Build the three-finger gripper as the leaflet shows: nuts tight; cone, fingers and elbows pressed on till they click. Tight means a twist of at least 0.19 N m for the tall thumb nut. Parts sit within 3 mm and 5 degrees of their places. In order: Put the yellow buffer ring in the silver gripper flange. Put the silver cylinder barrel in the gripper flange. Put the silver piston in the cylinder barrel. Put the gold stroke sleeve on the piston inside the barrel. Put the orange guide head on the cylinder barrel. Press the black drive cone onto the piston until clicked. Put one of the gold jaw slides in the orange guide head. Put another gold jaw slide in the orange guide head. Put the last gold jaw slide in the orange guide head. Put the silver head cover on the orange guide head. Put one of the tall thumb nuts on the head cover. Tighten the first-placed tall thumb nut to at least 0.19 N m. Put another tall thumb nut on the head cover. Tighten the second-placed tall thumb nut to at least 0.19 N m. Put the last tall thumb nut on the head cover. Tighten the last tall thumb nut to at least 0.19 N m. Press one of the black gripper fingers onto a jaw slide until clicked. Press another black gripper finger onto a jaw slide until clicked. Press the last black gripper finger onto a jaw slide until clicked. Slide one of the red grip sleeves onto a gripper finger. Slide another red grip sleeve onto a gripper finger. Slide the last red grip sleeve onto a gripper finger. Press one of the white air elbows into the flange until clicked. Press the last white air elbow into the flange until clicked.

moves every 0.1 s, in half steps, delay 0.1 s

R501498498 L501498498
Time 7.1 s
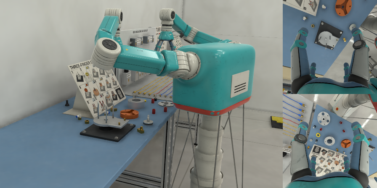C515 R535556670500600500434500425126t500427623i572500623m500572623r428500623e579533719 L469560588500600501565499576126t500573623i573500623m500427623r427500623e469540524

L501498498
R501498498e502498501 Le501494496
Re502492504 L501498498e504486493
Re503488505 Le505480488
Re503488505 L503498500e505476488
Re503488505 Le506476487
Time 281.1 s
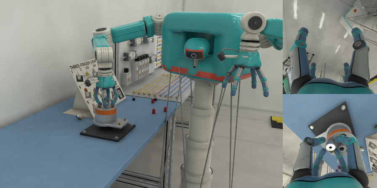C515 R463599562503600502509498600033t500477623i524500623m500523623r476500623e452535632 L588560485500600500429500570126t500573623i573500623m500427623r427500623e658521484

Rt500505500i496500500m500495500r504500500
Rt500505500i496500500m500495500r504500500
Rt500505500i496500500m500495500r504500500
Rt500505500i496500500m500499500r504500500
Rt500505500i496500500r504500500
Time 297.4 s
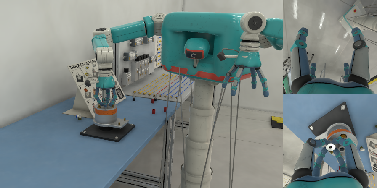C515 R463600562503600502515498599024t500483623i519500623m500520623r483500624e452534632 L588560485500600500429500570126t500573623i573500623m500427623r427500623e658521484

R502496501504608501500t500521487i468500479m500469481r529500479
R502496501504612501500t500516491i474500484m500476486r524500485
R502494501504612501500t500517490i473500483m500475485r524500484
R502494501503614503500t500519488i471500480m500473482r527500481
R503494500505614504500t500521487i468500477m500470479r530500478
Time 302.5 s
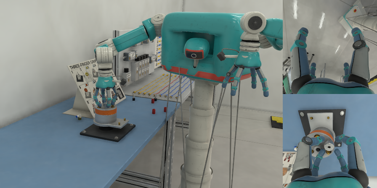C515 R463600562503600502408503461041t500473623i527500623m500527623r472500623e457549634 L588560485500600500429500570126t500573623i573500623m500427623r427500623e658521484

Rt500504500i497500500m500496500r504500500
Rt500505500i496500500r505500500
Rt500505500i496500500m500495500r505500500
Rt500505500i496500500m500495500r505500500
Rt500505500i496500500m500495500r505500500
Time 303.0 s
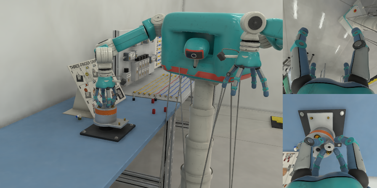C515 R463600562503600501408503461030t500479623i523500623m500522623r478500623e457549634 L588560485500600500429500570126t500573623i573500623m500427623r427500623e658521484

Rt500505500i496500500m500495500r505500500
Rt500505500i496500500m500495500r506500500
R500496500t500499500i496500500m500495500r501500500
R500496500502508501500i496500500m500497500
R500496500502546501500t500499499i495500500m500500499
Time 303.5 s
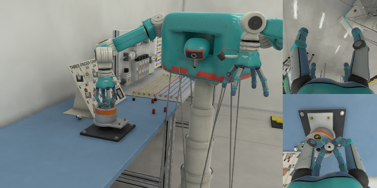C515 R463600562503600502407503463023t500480624i517500623m500517624r480500624e457549633 L588560485500600500429500570126t500573623i573500623m500427623r427500623e658521484

R500496500503588503500i495500500
R502496501504608501500i495500500m500501500
R502496501504612501500t500505498i494500497m500493497r509500496
R502498501504612501500t500514493i480500488m500479489r523500488
R502498501503608503500t500522487i469500476m500468478r534500477e511518499
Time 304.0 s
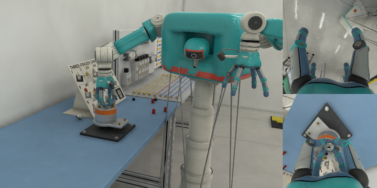C515 R462600562503600502415502553019t500483622i513500623m500515622r481500624e460555633 L588560485500600500429500570126t500573623i573500623m500427623r427500623e658521484

R504496501503582503500t500522486i469500475m500467476r537500473
R504494501502556501500i470500476r535500474
R503494500500542500500r534500475
R503496500502538501500m500468476
R503496500502536501500
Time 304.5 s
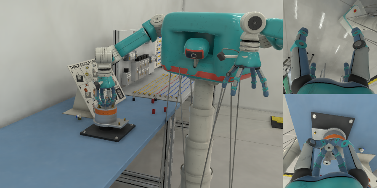C515 R462600562503600502451500587017t500484621i512500622m500515622r482500623e462558633 L587560485500600500429500570126t500573623i573500623m500427623r427500623e658521484

R506494500500530500500
R508494499498518499500i472500479m500471478
Ri474500481m500473479r537500474
R510494495500502500500
hold
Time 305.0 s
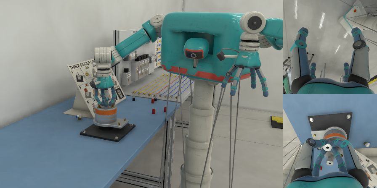C515 R462600563503600502467499594015t500483622i510500621m500512621r480500623e463559633 L587560485500600500429500570126t500573623i573500623m500427623r427500623e658521484

hold
Rt500518490i480500487m499479486r530500482
R510494495498496499500t500506497i493500496m500492496r511500495
R510494495498490499500t500499500i501500500m500501500r499500500
R510496495497478500500t500498500i502500500m500502500r498500500
R510496498496448499500t500497500i502500500m500502500r497500500
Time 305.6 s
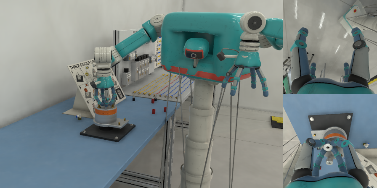C515 R462600563503600502460499592020t500482622i513500622m500515622r478500624e462558633 L587560485500600500429500570126t500573623i573500623m500427623r427500623e658521484

R508496499497416497500t500496500i502500499m500502499r497500500
R506496500497402497500t500493501i511500500m500510500r495500500
R503496500496398499500i514500501m500512500
R500496500496398499500i512500501m500511500r498500499e485472503
R499494502496400499500t500498500i505500501m500504500
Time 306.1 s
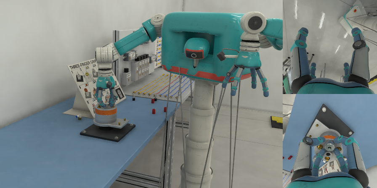C515 R463600562503600502408502538038t500475623i525500622m500525622r473500624e460555633 L588560485500600500429500570126t500573623i573500623m500427623r427500623e658521484

R502496501497402497500
R502496501497408497500t500499500m500499501
R502496501498442499500
R502496501498478499500
hold
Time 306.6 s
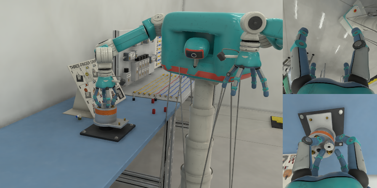C515 R463600562503600502405504468041t500473623i528500623m500528623r473500623e457549633 L588560485500600500429500570126t500573623i573500623m500427623r427500623e658521484

hold
Rt500503500i496500500m500495500r504500500
Rt500504500i495500500
Rt500504500m500494500r505500500
Rt500504500i495500500m500494500r505500500
Rt500504500i495500500m500494500r505500500
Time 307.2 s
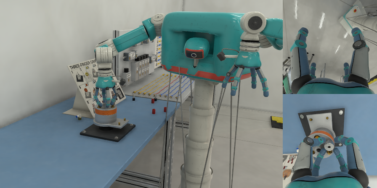C515 R463600562504600502405504468030t500478623i523500623m500521623r478500623e457550633 L588560485500600500429500570126t500573623i573500623m500427623r427500623e658521484

Rt500504500i495500500m500494499r505500500
Rt500504500i495500500m500494499r505500500
Rt500504500i495500500m500497500r500500499
Rt500499500i495500500m500500499r499500499
Rt500499500i495500500
Rt500506498i493500497m500490496r510500497
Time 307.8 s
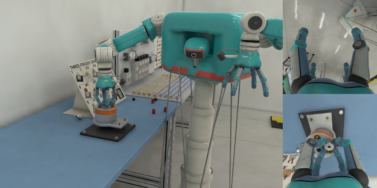C515 R463600562503600502405504468023t500481623i516500624m500518623r479500623e457550634 L588560485500600500429500570126t500573623i573500623m500427623r427500623e658521484

Rt500516493i480500488m500478489r523500489
R500496503500506503500t500519490i475500483m500473484r528500484
R500496503502544501500
R500496503504584501500t500518489i476500483m500474483r528500483
R502494501504604501500t500520488i473500481m500471480r530500481
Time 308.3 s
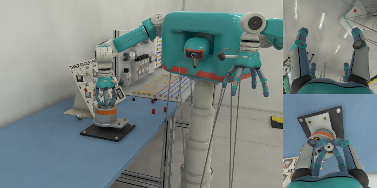C515 R463600562503600502400503498017t500484623i513500622m500514622r483500622e458551633 L588560485500600500429500570126t500573623i573500623m500427623r427500623e658521484

R502494501503608503500t500522485i470500477m500469477r531500478e508518499
R502494501503610503500t500523485i469500476m500467475r533500476
R503496503504604501500i471500477m500469476r535500475
R511494502503580500500t500525484i476500482m500474480
R511494502502556501500t500526483i478499484r538500473
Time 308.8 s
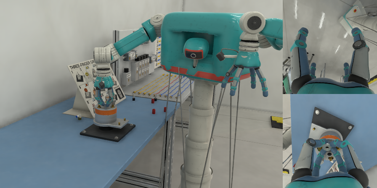C515 R461600562503600502432500574014t500484622i508500619m500511621r478500624e460556633 L587560485500600500429500570126t500573623i573500623m500427623r427500623e658521484

R515494505502542501500t500522485i480499486m499473479r540499472
R516494503500538500500
R517494502500534500500t500521486i481499486m498473479r540499471
R516496500500528500500i480499486m498474480r540499471
R515496497500518497500i480499486m498475480r539499471
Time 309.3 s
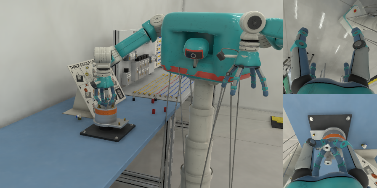C515 R461600563502600502463499593013t500484622i508500620m500510621r478500624e462558633 L587560486500600500429500570126t500573623i573500623m500427623r427500623e658521484

Rt499524485i481498487m497475481r539499471
R514496496498502499500t499524485i481498487m497475481r539498471
Rt499524485i481498487m497475481r539498471
Rt499519490i485498491m498480487r532498480
R515496495498498499500t500507497i495499497m499493496r512499495
R515496495498496499500t500499500i501500500m500501500r499500500
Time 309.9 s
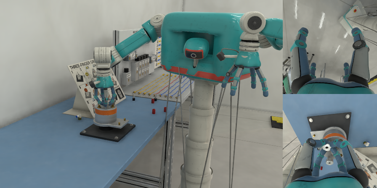C515 R461600563502600502468499595015t500483623i509500620m500510621r478500624e463559633 L587560486500600500429500570126t500573623i573500623m500427623r427500623e658521484

R514496496498490499500t500498500i502500500m500502500r498500500e497494497
R512496495498478499500t500497500i502500500m500502500r497500500
R510496498497446497500t500496500i502500499m500502499r496500500
R508498499497416497500t500493500i512500500m500511499r495500499
R506498500497402497500i515500500m500513500r497500499
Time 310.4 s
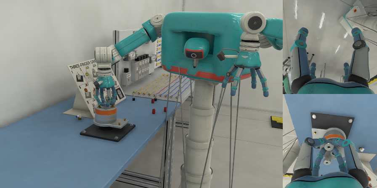C515 R462600562503600502443500582025t500478623i515500621m500517622r474500624e462557633 L588560485500600500429500570126t500573623i573500623m500427623r427500623e658521484

R502496501496400499500i513500501m500513500r499500499
R499496502496400499500i506500502m500505502
R500496500496398499500i501500501m500500501
R503496500497398497500t500499501
R502496501497408497500i499500500e489476501
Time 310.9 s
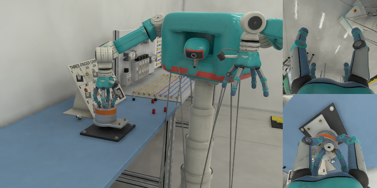C515 R463600562503600502400503503041t500474623i528500623m500528623r473500623e459552633 L588560485500600500429500570126t500573623i573500623m500427623r427500623e658521484

R500496503498442499500
hold
hold
hold
Rt500506499i496500500m500496500r505500500
hold
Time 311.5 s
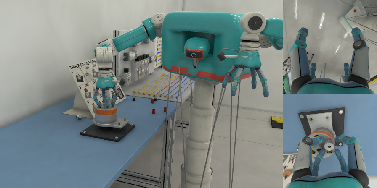C515 R463600562503600502405504468041t500473624i527500623m500527623r473500623e457549633 L588560485500600500429500570126t500573623i573500623m500427623r427500623e658521484

Rt500506500i496500500m500495500r505500500
Rt500504500i496500500m500495500r505500500
Rt500504500i496500500m500495500r505500500
Rt500505500i496500500m500495500r505500500
Rt500505500i496500500m500495500r505500500
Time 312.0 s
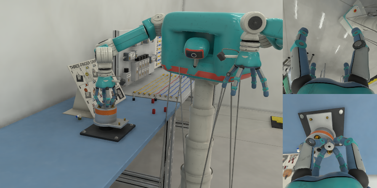C515 R463600562503600502405504469026t500481623i521500623m500520623r480500623e457549633 L588560485500600500429500570126t500573623i573500623m500427623r427500623e658521484

Rt500499500i495500500m500495500r501500500
R500496500500522500500m500497500
R500498500502564501500i495500500m500500499r500500499
R502498501503594503500i495500500
R502496501503604503500i495500500m500501500
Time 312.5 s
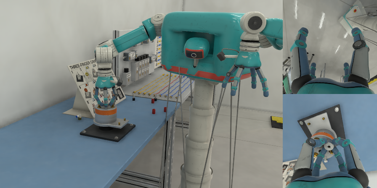C515 R463600562503600502400503499023t500481623i516500623m500517623r481500623e458550634 L588560485500600500429500570126t500573623i573500623m500427623r427500623e658521484

R502496501504606501500t500506498i492500496m500492497r509500497
R502496501504606501500t500516492i479500486m500478488r523500488e510518498
R502496501503592503500t500523486i468500475m500468477r534500477
R503496500502564501500t500522485i468500474m500466475r534500475
R503494500502546501500t500521486i469500476m500468476
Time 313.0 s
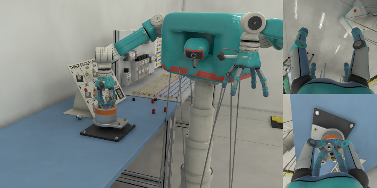C515 R463600562503600502439500580017t500485622i513500622m500515622r483500623e461556633 L588560485500600500429500570126t500573623i573500623m500427623r427500623e658521484

R503494500502540501500
R503494500502538501500
R503494500500534500500
R506494500500526500500
Ri472500478m500470477
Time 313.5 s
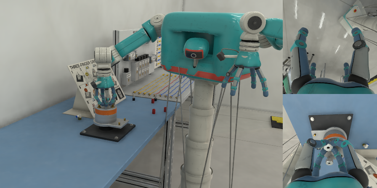C515 R462600563503600502464499593015t500484622i511500621m500512621r480500623e462558633 L587560485500600500429500570126t500573623i573500623m500427623r427500623e658521484

Rt500522486i474500480m500472479
hold
hold
R510494495498498499500t500512494i486500492m500485491r521500490
R510494495498496499500t500501500i499500500m500499500r501500500
R511494496497490500500t500499500i501500500m500501500r499500500
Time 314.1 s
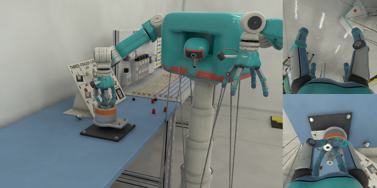C515 R462600563503600502466499594017t500483622i511500622m500513622r479500624e462559633 L587560486500600500429500570126t500573623i573500623m500427623r427500623e658521484

R510496498497478500500t500497500i502500500m500502500r498500500
R508496499496446502500t500496500i502500499m500502499r497500500
R507496501497412503500t500492500i510500499m500509499r493500499
R504498501496396505500i513500500m500511500r496500500e482472506
R504498501496400505500t500496501i512500501
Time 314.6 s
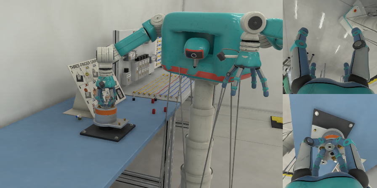C515 R463600562501600501427500568031t500476622i519500622m500520622r474500623e461557634 L588560485500600500429500570126t500573623i573500623m500427623r427500623e658521484

R502496501497438503500t500498501i506500501m500505501
R502496501500478500500
Rt500499500
R502496501500500500500
Rt500504500i497500500m500496500r505500499
Rt500505500i496500500m500495500r506500499
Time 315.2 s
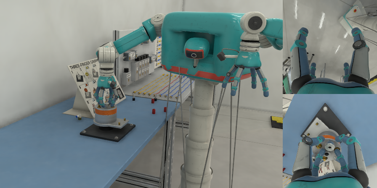C515 R463600562499600500407499536041t500473623i527500623m500527623r473500624e459553634 L588560485500600500429500570126t500573623i573500623m500427623r427500623e658521484

Rt500505500r506500499
Rt500505500i496500500m500495500r505500500
Rt500505500i496500500m500495500r504500500
Rt500505500i496500500m500495500r504500500
Rt500505500i496500500m500495500r505500500
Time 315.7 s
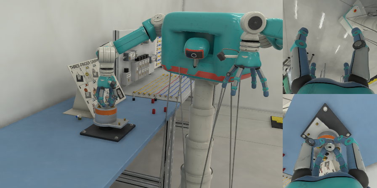C515 R463600562499600500407499536027t500481623i522500623m500521623r480500623e459553634 L588560485500600500429500570126t500573623i573500623m500427623r427500623e658521484

Rt500505500i496500500m500495500r499500500
Rt500500499i496500501m500500499r499500500
R500498500t500499499i496500500m500500499
Ri495500500
Ri494500500
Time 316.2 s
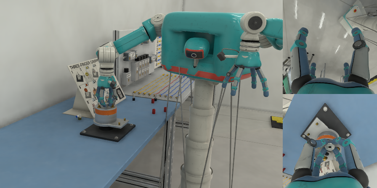C515 R463600562499600500407499536024t500482623i516500624m500519623r480500624e459553634 L588560485500600500429500570126t500573623i573500623m500427623r427500623e658521484

Rt500508497i488500494m500487495r514500494
R500496503500502500500t500516491i477500485m500477487r525500486
R500496503500516500500t500521487i471500477m500470480r531500479
R500496503500530500500t500517490i475500482m500475484r527500483
R499494504500536500500t500517489i473500480m500471481r530500480
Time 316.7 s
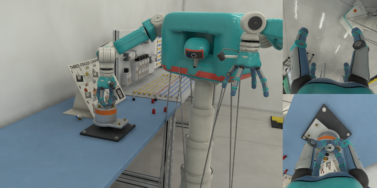C515 R463600562499600500410499543017t500487621i513500622m500517622r482500623e459553634 L588560485500600500429500570126t500573623i573500623m500427623r427500623e658521484

R500494506500538500500t500519488i471500478m500469478r533500477
R502494504500540500500t500520486i470500476m500468476r534500475
R502494504500540500500i470500477m500468477
R503494503500536500500r533500477
R503494503500530500500
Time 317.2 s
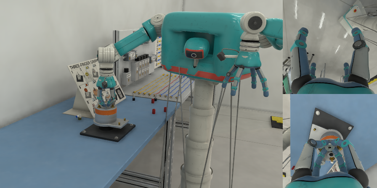C515 R463600562499600500429500570017t500486621i513500622m500516622r483500622e460556634 L588560485500600500429500570126t500573623i573500623m500427623r427500623e658521484

R502494501500520500500
hold
hold
hold
R502494501500514500500
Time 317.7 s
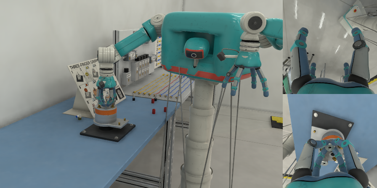C515 R463600562499600500436499577017t500486621i513500622m500516622r483500622e461557634 L588560485500600500429500570126t500573623i573500623m500427623r427500623e658521484

R502494501500526500500
R502494501498530499500
R502494501500532500500
R502496501500532500500e502502501
R502496501500530500500
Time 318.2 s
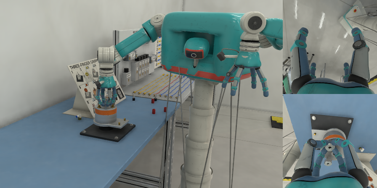C515 R463600562499600500456500590017t500487621i512500622m500518622r482500623e462558634 L587560485500600500429500570126t500573623i573500623m500427623r427500623e658521484

R503496505500520500500
Rt500517489i472501478m500466475r534501475
Ri473501479r534501475
Ri473501479r534501475
Rt500513492i478501485m500473483r527501483
R505496507500500500500t500505498i492500496m500490496r510500496
R505496507500496500500t500499500i501500500m500501500r499500500
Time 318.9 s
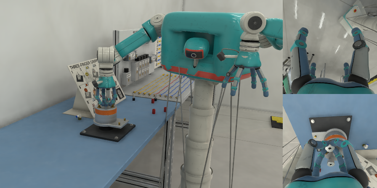C515 R463600562499600499464500593017t500488620i511500622m500518623r481500623e462559634 L587560485500600500429500570126t500573623i573500623m500427623r427500623e658521484

R505496507500490500500t500498500i502500500m500502500r498500500
R505498507500482500500t500497500i502500500m500502500r497500500
R503498505500462500500t500497499i503500499m500503499r496500499
R502496504502444501500t500491501i511500500m500506500r495500500
R500496503502436501500t500489501i512500499m500504500
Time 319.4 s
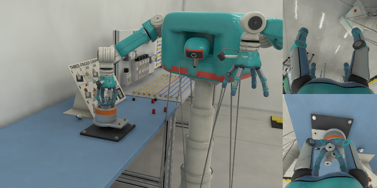C515 R463600562499600499445500583026t500483621i517500622m500522623r477500623e462558634 L588560485500600500429500570126t500573623i573500623m500427623r427500623e658521484

R502496501500438500500t500492502i509500501
R500500500500460500500t500497501i503500501
R502502501
R502500501
hold
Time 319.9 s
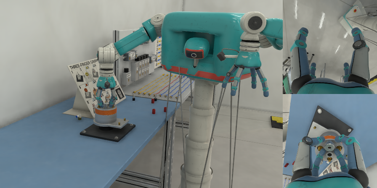C515 R463601562499600500419499559038t500474623i526500623m500525623r474500623e460555634 L588560485500600500429500570126t500573623i573500623m500427623r427500623e658521484

hold
Rt500504500i495500500m500496500r505500500
hold
Rt500504500i495500500m500496500r505500500
Rt500504500i494500500m500496500r505500500
Rt500504500i495500500m500496500r505500500
Rt500504500i494500500m500496500r505500500
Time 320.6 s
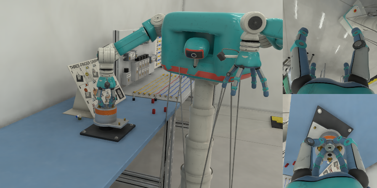C515 R463601562499600500419499559027t500480623i519500623m500520623r480500623e460555634 L588560485500600500429500570126t500573623i573500623m500427623r427500623e658521484

Rt500504500i494500499m500495500r501500499
Rt500504500i494500499m500495500r500500499
Rt500504500i499500499m500500499
Rt500504498i491500496m500492496r510500496
Rt500513492i478500487m500478487r524500488
Rt500521485i467500476m500467477r533500477
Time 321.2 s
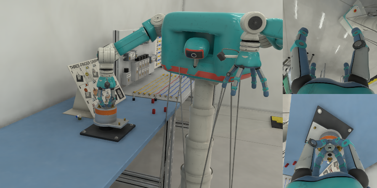C515 R463601562499600500419499559021t500484623i515500623m500518623r481500623e460555634 L588560485500600500429500570126t500573623i573500623m500427623r427500623e658521484

Rt500522484i466500473m500466475r534500475
Rt500522486i467500474m500467476r533500476
Rt500521486
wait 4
R502492501
hold
hold
R502492501500512500500
R502492501500526500500
R502492501498532499500
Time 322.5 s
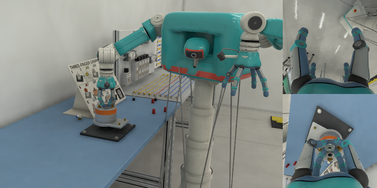C515 R463601562499600500423499564017t500486622i514500623m500516622r484500622e460556634 L588560485500600500429500570126t500573623i573500623m500427623r427500623e658521484

R502492501498532499500
R502492501500534500500
R502492501500534500500e501502498
R502494501500534500500e501502498
R502494501500534500500
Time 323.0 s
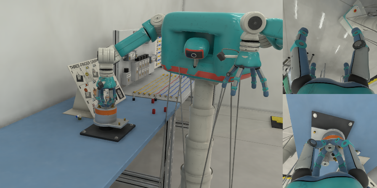C515 R463601562499600500443500582017t500486622i514500623m500516622r484500622e461558634 L588560485500600500429500570126t500573623i573500623m500427623r427500623e658521484

R502494501500524500500
hold
hold
Rt500517490i473500482m500474484r526500484
Rt500506497i490500495m500490496r510500496
Rt500499500i501500500m500501500r499500500
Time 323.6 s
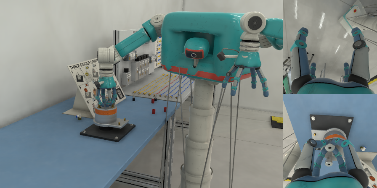C515 R463601562499600500454500589018t500485622i514500623m500516623r483500623e462558634 L588560485500600500429500570126t500573623i573500623m500427623r427500623e658521484

Rt500498500i502500500m500502500r498500500
Rt500497499i503500499m500502499r498500499
R502496501t500496499i503500499m500503499r497500499
Rt500490501i512500500m500510500r491500500
hold
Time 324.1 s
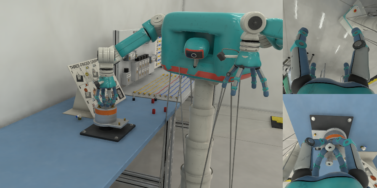C515 R463600562499600500456500590027t500480622i519500623m500520622r479500622e462558634 L588560485500600500429500570126t500573623i573500623m500427623r427500623e658521484

Rm500506500
Ri503500500
Rt500499500i501500500m500501500
R502488501t500499500
R500480503
R499466502
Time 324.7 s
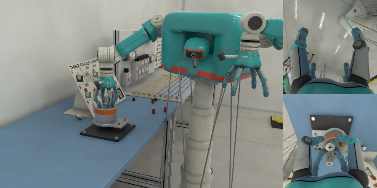C515 R463599562499600500456500590043t500472623i528500623m500528623r471500623e462558634 L588560485500600500429500570126t500573623i573500623m500427623r427500623e658521484

R500458500
R502462501
R502472501
hold
hold
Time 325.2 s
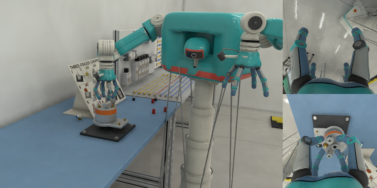C515 R463592563499600500456500590043t500472623i528500623m500528623r471500623e460555633 L588560485500600500429500570126t500573623i573500623m500427623r427500623e658521484

R502496501
hold
R500494503
R498492514500494500500
R496486529500488500500
R491476556500476500500e473476553
